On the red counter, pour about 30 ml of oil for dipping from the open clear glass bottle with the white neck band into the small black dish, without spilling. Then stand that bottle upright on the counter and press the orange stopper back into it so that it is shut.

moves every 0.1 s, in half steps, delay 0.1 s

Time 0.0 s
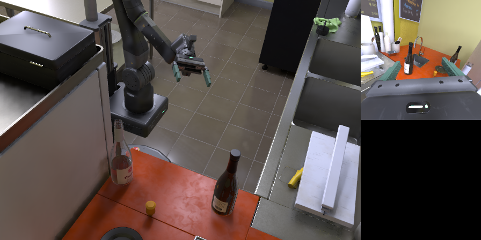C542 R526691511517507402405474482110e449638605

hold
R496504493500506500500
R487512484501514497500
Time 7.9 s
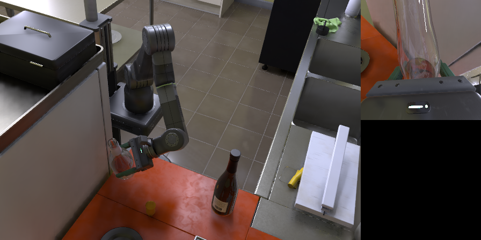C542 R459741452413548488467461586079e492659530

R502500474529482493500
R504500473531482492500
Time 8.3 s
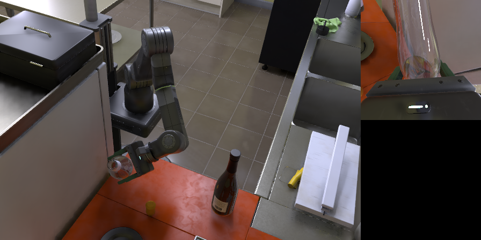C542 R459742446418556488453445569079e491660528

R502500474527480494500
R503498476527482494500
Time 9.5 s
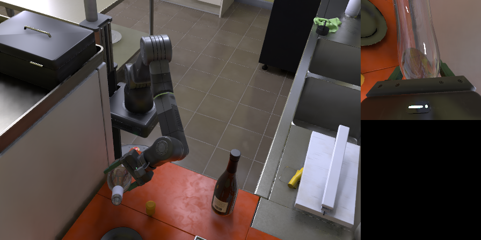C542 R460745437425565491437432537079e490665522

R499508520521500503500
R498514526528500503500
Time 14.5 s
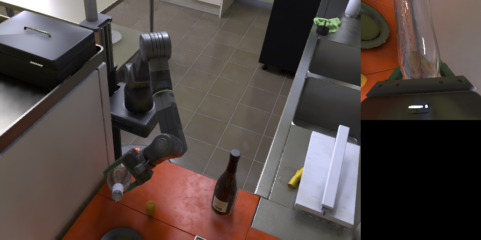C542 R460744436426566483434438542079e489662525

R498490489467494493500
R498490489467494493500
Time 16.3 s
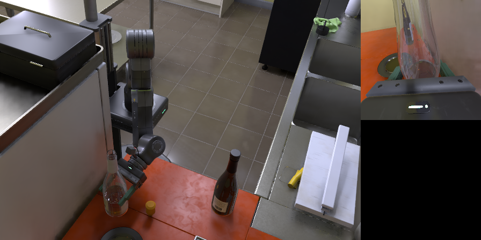C542 R458752426444534425420500560079e476661524

hold
hold
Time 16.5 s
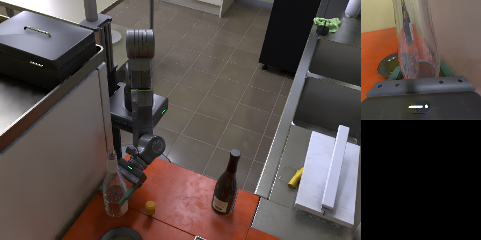C542 R458752426444534425420500560079e476661524

R499496503500500500500
hold
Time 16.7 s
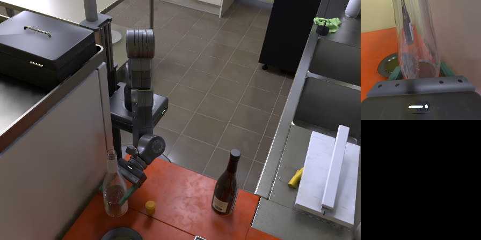C542 R458752426444534425420500560079e476661524

hold
hold
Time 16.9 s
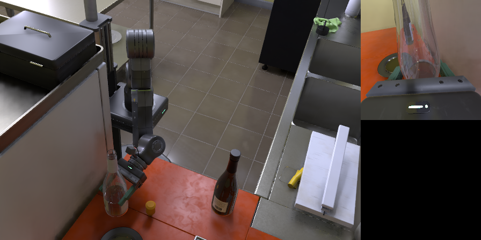C542 R458752426444534425420500560079e476661524

hold
hold
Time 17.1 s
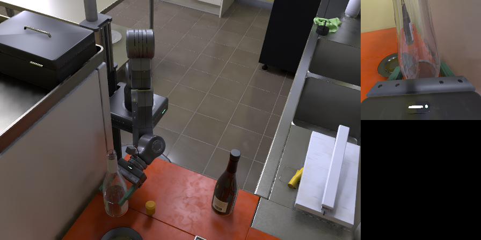C542 R458752426444534425420500560079e476661524

hold
hold
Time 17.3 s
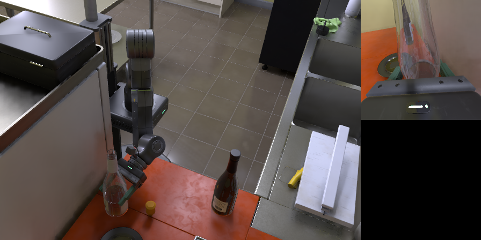C542 R458752426444534425420500560079e476661524

R499498503500500500531
hold
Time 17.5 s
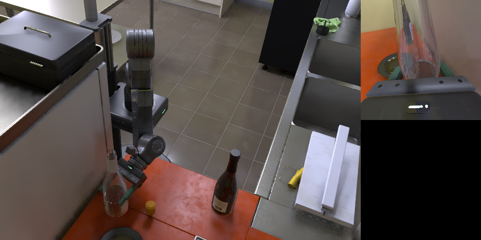C542 R458752426444534425420500560079e476661524

hold
hold
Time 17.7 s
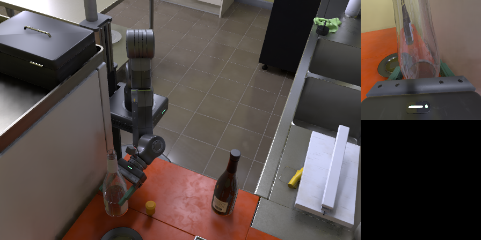C542 R458752426444534425420500560079e476661524

hold
hold
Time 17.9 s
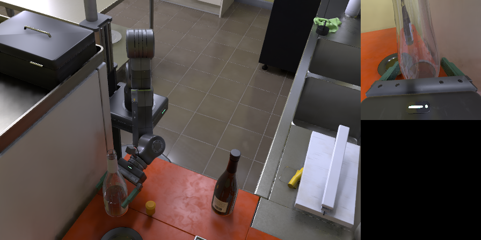C542 R458752426444534425420500560110e476661524

R502498503
R510494515
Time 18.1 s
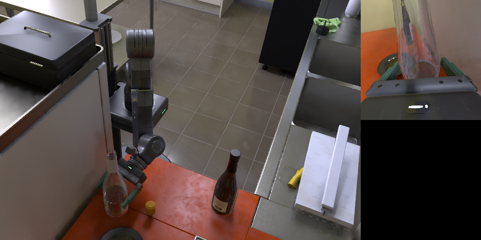C542 R458752426444534425420500560110e476661524

R520488530
R536478551
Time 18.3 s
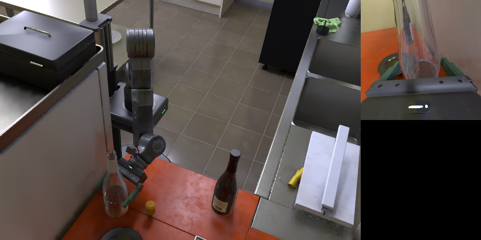C542 R459752427444534425420500560110e477660525

R549470566502500499496
R560470566507500496500
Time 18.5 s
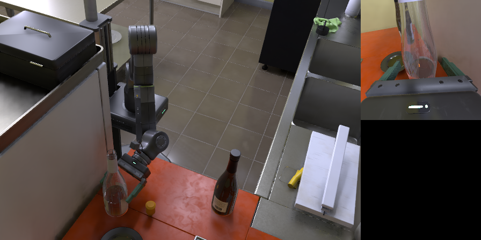C542 R462750432444534425420500560110e479658528

R567478554513502491487
R562494521521502484500
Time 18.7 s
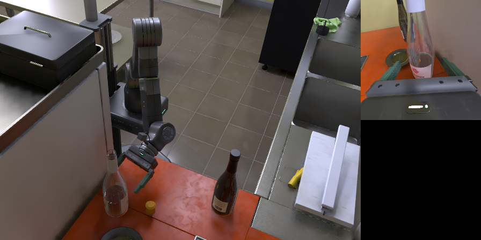C542 R469747439444536425420500560110e482654535

R552508492527500480481
R547516476531500477500
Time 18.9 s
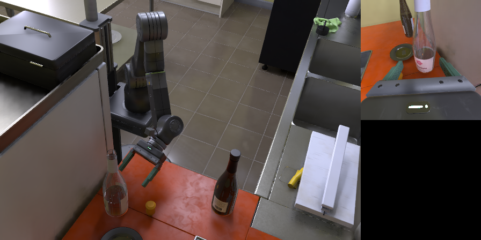C542 R476746442446544428420500560097e486651539

R548516475531500477492
R549514477531500477500
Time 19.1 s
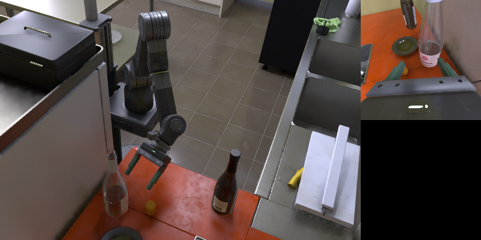C542 R481748439450557434420500560088e488652539

R551514479531500477493
R547512481529500478500
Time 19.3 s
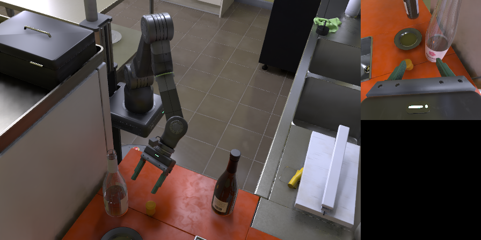C542 R486750436456568441420500560080e491653538

R541512482527500480497
R532508486521500484500
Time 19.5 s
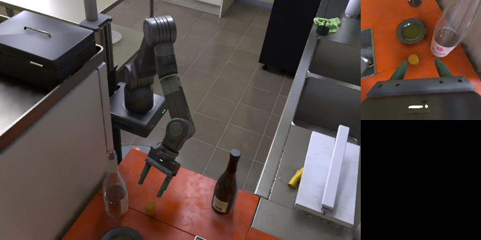C542 R491751433462577449420500560073e493655536

R522506493515500490500
R512500499
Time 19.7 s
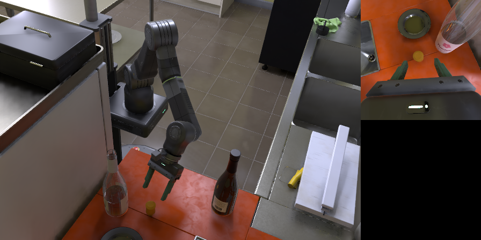C542 R495752431467583456420500560070e494657534

hold
hold
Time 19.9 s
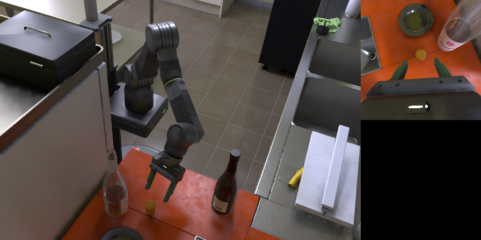C542 R497753431469585459420500560070e495658533

hold
hold
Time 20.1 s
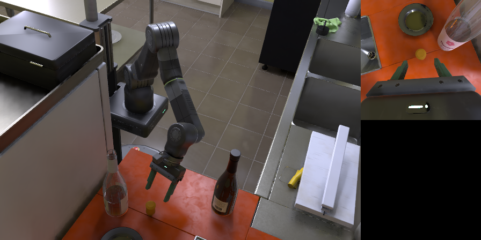C542 R497753431469585459420500560070e495658533

R493510497500498500497
R489522491500498500493
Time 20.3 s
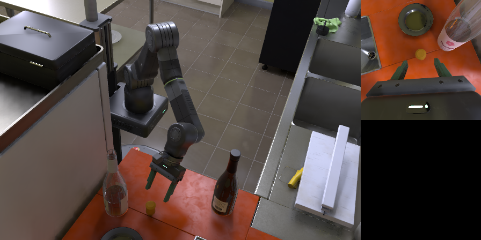C542 R497753431469585458420500560070e495658532

R485534484
R481542479499500498490
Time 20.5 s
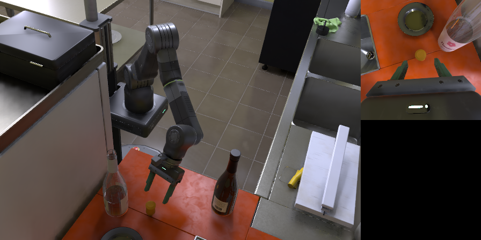C542 R496755430469586459420499560067e495659531

R478548478
R481544479500500500497
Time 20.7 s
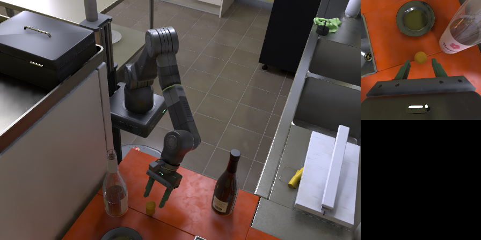C542 R494760427469586459420500560057e495662528

R486534486500500500500
R490522492
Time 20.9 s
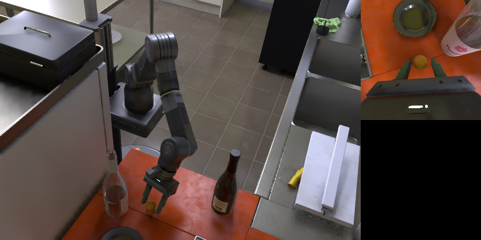C542 R492765425469586459420500560054e495665524

R494508499
R498502501
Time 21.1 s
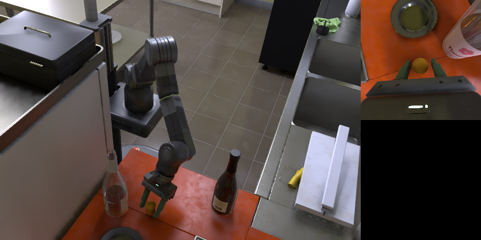C542 R491768423469586459420500560054e494666522

hold
R499498503500500500460
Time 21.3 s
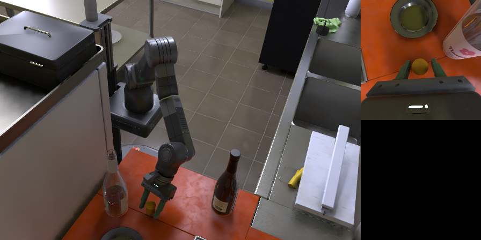C542 R491769423469586459420500560054e494666522

R499498503500500500460
R499498503500500500460
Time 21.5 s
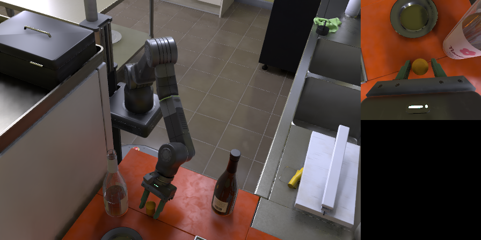C542 R491769423469586459420500560054e494667522

R499498503500500500460
R498498501500500500490
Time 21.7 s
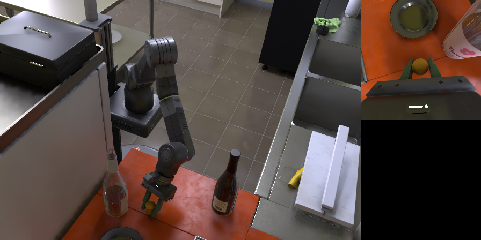C542 R491769423469586459420500560035e494667522

R498498501499500498490
R499498503499500498490
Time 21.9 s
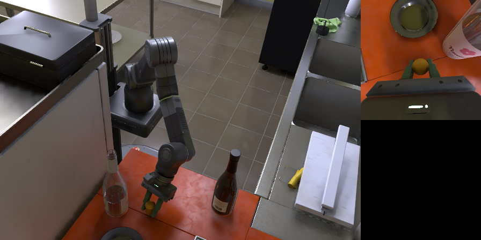C542 R491769423469586459420500560034e494667522

hold
hold
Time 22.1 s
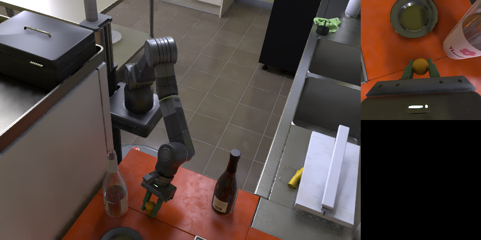C542 R490769423470586459420501560034e494666522

hold
hold
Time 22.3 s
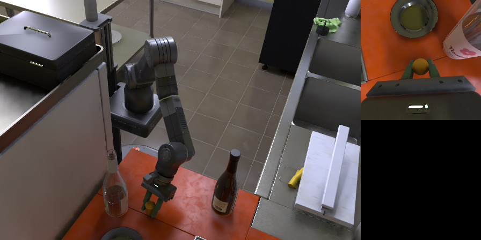C542 R491769423470586459420500560034e494666522

hold
R499480503
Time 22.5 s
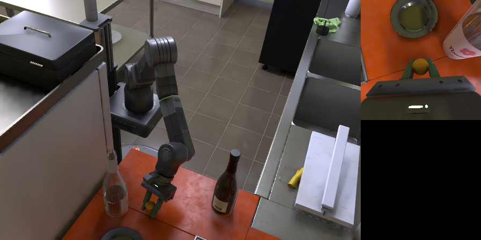C542 R491769423470586459420500560034e494666522

R499460503
R499436503
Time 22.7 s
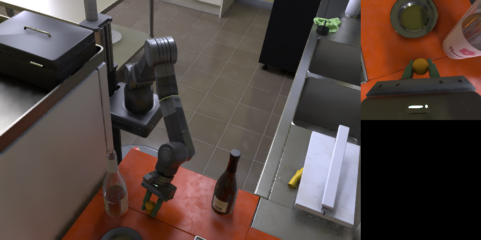C542 R491768423470586459420500560034e494666522

R497420502500498500500
R492408503500494500500
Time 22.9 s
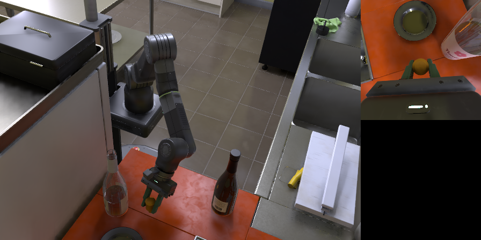C542 R491761423470586458420501560034e493663525

R489400505500492500500
R486398504500490500500
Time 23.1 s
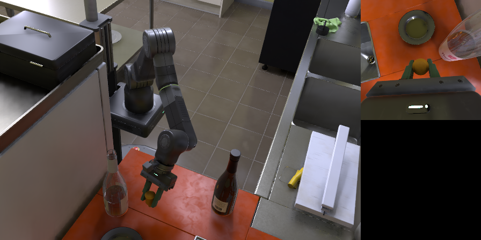C542 R490752423471586458418501558034e492660529

R483398504498488501500
R482400505500486500500
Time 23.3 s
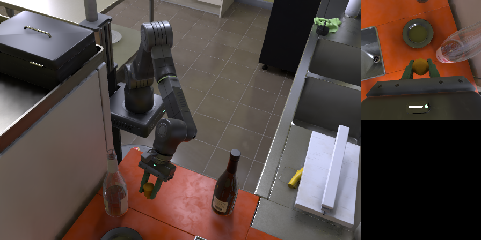C542 R489740424472586457416501555034e489656533

R483398507500484500500
R482400505500484500500
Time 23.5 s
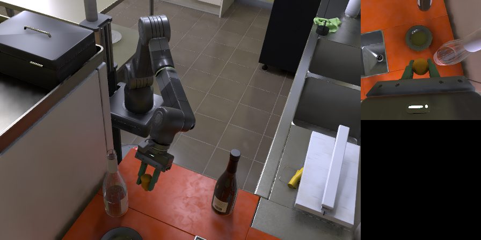C542 R486727424475586455413500549034e486652539

R480400506500486500500
R480400506500486500500
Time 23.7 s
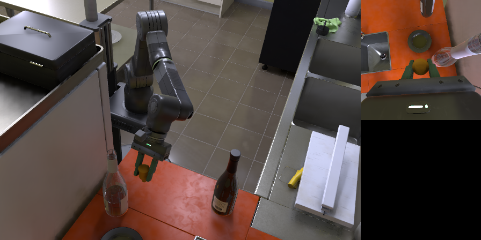C542 R485719424477586454410501545034e485650541

R483402507500486500500
R484410506500486500500
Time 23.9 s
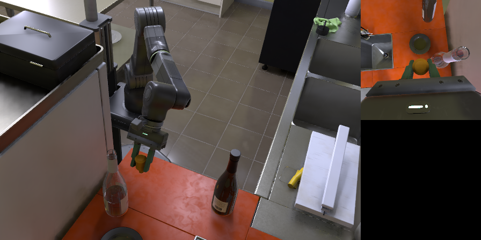C542 R483708425480586453408501540034e483649543

R486420504500488500500
R489438505500490500500
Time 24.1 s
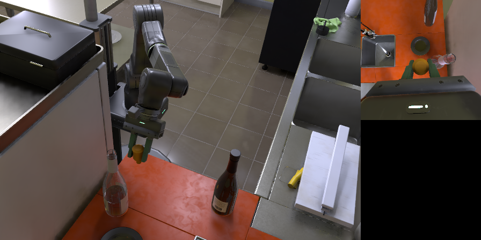C542 R481698425483586452406501535034e481648545

R493458504
R497480502498498501500
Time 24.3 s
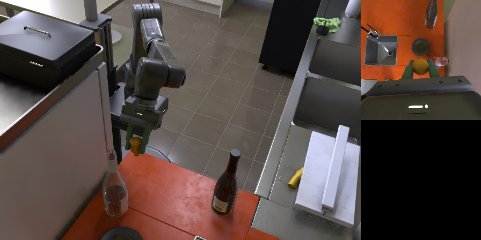C542 R480691425485586451405501531034e480647546

hold
R499498503
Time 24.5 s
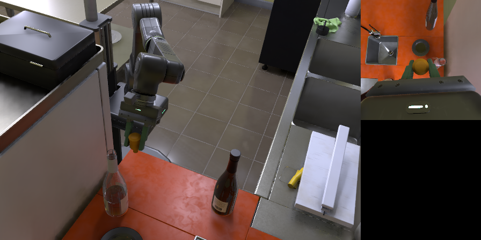C542 R480689425485586451405500530034e480647546

R499498503500500500500
R498498504
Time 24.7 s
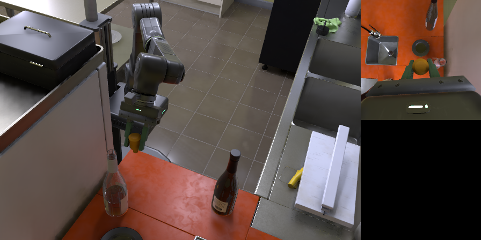C542 R480689425485586451405500530034e480647546

R486500504
R471500507
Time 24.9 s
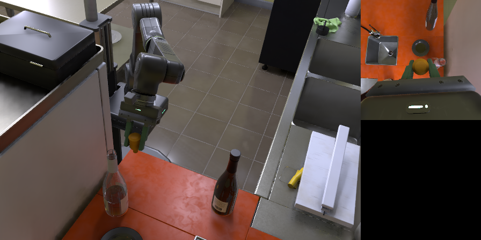C542 R479689425485586451405500530034e480647546

R453500509
R444500513
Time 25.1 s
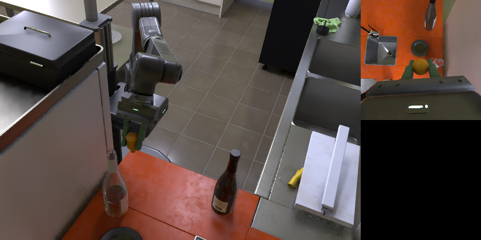C542 R477689426485586451405500530034e479647546

R439502514
R441504513
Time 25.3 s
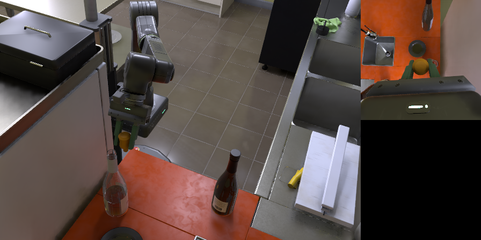C542 R470689427485586451405500530034e477646548

R459514510
R478520507
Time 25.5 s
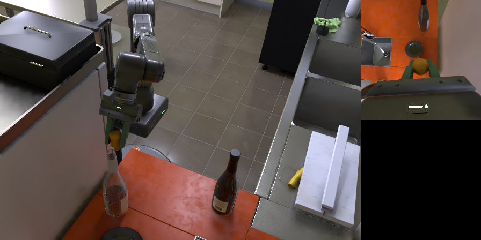C542 R464690428485586451405500530034e474645549

R493520504501500502500
R499516503
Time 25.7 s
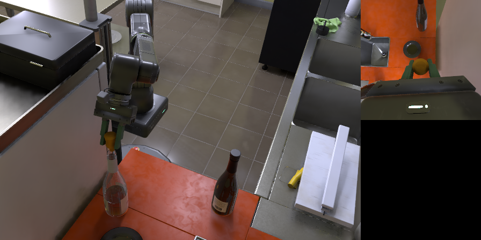C542 R461692429485586451405500530034e474645550

R501516502
R499516503
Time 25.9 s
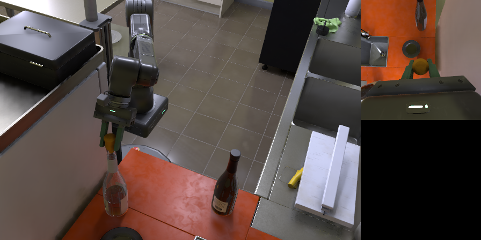C542 R461694429484586451405500530034e474645550

R499516503
R499516503
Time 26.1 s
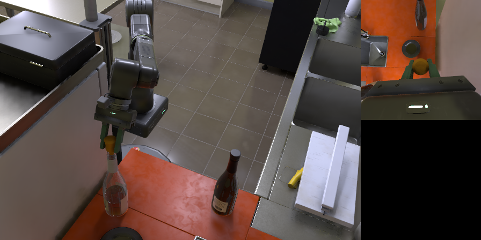C542 R461696429484586451405500530034e474645549

R501514502
R501512502
